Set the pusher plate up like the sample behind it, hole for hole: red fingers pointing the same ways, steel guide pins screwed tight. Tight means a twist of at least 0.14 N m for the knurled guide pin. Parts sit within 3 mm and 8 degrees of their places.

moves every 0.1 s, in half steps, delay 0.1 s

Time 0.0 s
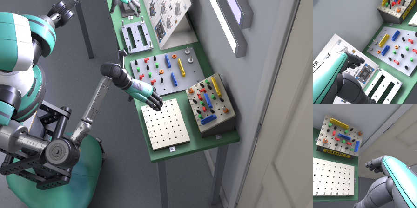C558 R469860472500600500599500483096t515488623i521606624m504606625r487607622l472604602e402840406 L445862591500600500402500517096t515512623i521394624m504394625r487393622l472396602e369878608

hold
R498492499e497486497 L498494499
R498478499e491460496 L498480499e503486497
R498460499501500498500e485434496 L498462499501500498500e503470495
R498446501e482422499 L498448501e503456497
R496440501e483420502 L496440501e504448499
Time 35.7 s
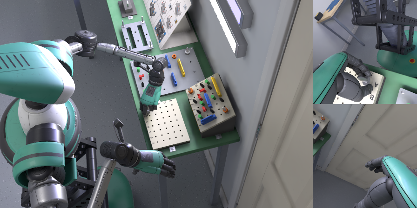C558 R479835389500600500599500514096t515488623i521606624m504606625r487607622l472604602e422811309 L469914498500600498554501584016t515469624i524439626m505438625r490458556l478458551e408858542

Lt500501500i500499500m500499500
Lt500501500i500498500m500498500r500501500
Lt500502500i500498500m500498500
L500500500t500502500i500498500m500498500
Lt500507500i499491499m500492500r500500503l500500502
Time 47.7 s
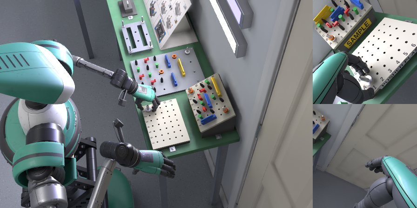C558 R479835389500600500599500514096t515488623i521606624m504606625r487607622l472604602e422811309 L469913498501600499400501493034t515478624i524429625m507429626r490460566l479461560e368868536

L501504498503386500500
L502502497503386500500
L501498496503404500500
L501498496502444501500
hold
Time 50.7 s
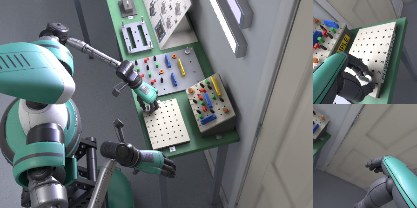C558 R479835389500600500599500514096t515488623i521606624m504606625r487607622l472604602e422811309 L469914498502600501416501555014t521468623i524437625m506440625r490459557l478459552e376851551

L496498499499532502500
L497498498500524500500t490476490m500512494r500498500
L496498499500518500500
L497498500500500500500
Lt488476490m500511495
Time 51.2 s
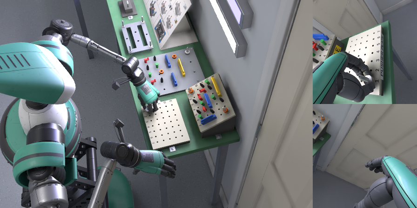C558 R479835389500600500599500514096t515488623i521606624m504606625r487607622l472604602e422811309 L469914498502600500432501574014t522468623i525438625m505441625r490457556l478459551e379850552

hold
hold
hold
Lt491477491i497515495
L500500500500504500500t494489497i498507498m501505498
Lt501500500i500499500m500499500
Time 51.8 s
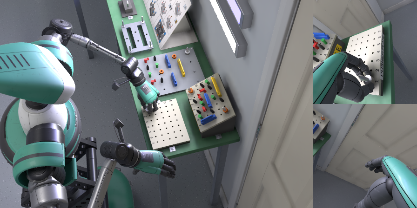C558 R479835389500600500599500514096t515488623i521606624m504606625r487607622l472604602e422811309 L469914498502600500430501571014t520468623i525437625m505440625r490457556l478459551e379849552

Lt500501500
Lt500501500i500499500m500498500
L498498499t499502500i500499500m500498500
L498494499t499503500i500497500m500496500
L500480500t497508500i500493500m500489500r500500503l501502502
L504464505t496506501i499494500m501489500r500502506l500502505
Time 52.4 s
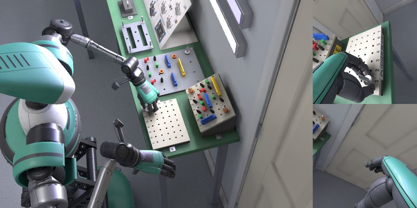C558 R479835389500600500599500514096t515488623i521606624m504606625r487607622l472604602e422811309 L469914498502600500431501572021t520471624i525434626m505437625r490457556l478459551e379849553

L517444528500494500500m501494500r500501503l500501504
L532434557500484500500t497501500r500502505l500501503
L547444584500472500500r500502503l500500502
L556462598499462502500m500501500r500502503
L560478606499456502500r500500502l501500502
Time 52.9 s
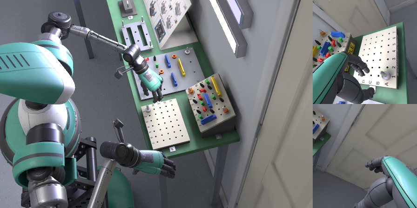C558 R479835389500600500599500514096t515488623i521606624m504606625r487607622l472604602e422811309 L475901508502600500424501565034t516477624i524428626m506428625r490459563l478461556e380842556

L562486607500456500500r500500502l501500502
L562496607503456500500
L562498607503454500500l500500502
L562500607500454500500
L562500607500456500500
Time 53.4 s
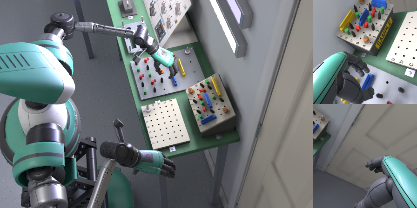C558 R479835389500600500599500514096t515488623i521606624m504606625r487607622l472604602e422811309 L490898535501600500405501531034t515477624i524428626m506429625r490460566l479461559e384844555

L562502607503456500500
L563504609503456500500
L562510607503456500500
L561518605503458500500
L555536592503466500500
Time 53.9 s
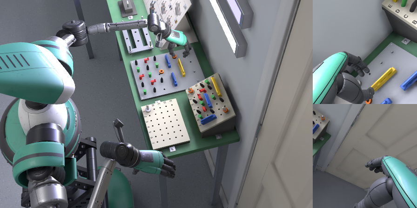C558 R479835389500600500599500514096t515488623i521606624m504606625r487607622l472604602e422811309 L505898563501600499400501493034t515477624i524428626m506429625r490460566l479461560e398850550

L547552576504478498500
L526556545504490498500
L509548517
L500528503
hold
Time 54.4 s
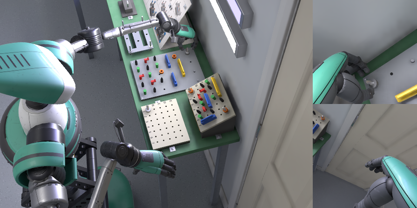C558 R479835389500600500599500514096t515488623i521606624m504606625r487607622l472604602e422811309 L514909579501600500403501475034t515477624i524428626m506429625r490460566l479461560e413853543

L500502500
hold
hold
L499512502
L497522500499498502500t500498500i500504500m500503500
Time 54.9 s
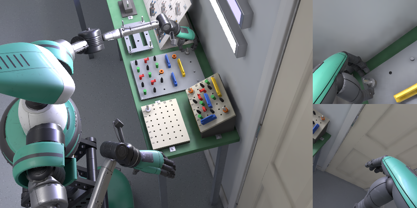C558 R479835389500600500599500514096t515488623i521606624m504606625r487607622l472604602e422811309 L515911579501600501403502475034t515477624i524428626m506429625r490460566l479461560e413853543

L497526500t500496500i500506500m500505500
L500518500i500506500m500505500
L500510500t500496500i500506500m500505500
Lt500497500i500506500m500505500
Lt500497500i500506500m500505500
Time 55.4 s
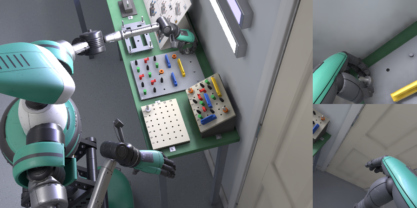C558 R479835389500600500599500514096t515488623i521606624m504606625r487607622l472604602e422811309 L514916579501600500403501475024t515473624i524435626m506434625r490460566l479461560e414854541

Lt499497500i500507499m500505500
Lt500501500i500501499m500505500
Lt500496499i499504499m500502499
L500498500t501489497i498506498m500504497r500499498l500500498
L498486499t501484496i498508498m500506497r500500497l501500497
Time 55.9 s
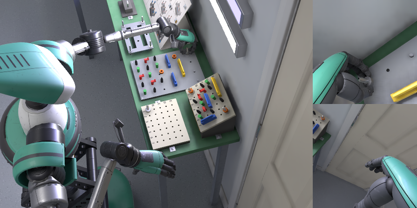C558 R479835389500600500599500514096t515488623i521606624m504606625r487607622l472604602e422811309 L514916579501600500403501475019t515473624i524439626m506439626r490460566l479461560e414854541

L499466502t501488497i499507498m500505498
L499432502t501488497m500506498r500500497l501499497
L499406494i499508498r500500497
L498394473t502486496i498508497m500507497l500500498
L497402445500498500500t502484496i498509497r500500497l500500498
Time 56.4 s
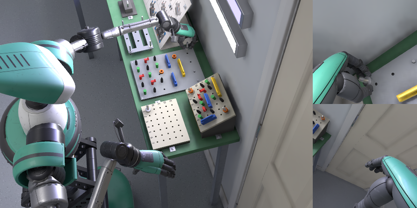C558 R479835389500600500599500514096t515488623i521606624m504606625r487607622l472604602e422811309 L514904579501600500403501475017t515471624i524440626m506439625r490460561l479460555e411852544

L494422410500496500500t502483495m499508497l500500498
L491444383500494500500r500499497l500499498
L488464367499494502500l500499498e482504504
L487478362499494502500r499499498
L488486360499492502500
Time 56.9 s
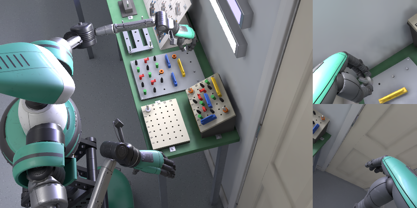C558 R479835389500600500599500514096t515488623i521606624m504606625r487607622l472604602e422811309 L513886556501600501404502471016t515471624i524440626m506439625r491459558l479460552e405850548

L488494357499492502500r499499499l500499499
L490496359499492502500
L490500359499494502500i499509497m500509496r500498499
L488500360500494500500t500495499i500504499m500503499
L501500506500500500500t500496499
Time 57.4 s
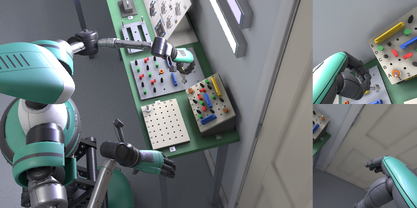C558 R479835389500600500599500514096t515488623i521606624m504606625r487607622l472604602e422811309 L510884521501600501407501464000t516457620i523447623m506446622r490458556l478458551e409857542

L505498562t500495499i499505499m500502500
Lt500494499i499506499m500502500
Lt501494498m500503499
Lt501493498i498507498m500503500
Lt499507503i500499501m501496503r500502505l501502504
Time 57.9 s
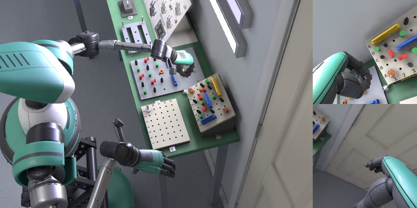C558 R479835389500600500599500514096t515488623i521606624m504606625r487607622l472604602e422811309 L510884521501600501407501464000t516457621i524449625m506449622r490457556l478458551e409857542

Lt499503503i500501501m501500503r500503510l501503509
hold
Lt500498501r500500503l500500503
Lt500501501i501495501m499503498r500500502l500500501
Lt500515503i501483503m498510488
